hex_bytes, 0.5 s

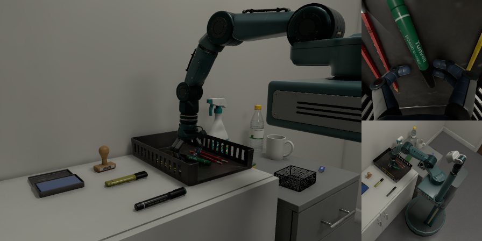R 23 313 935, -2 100 -2, -81 -3 -58, 37, tips 0 -26 108, 10 25 109, -10 25 109. Camera 1119, 0 19 98, 100 0 0

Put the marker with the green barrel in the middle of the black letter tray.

81982163380080080087A80080080D80080D80D80080D80D
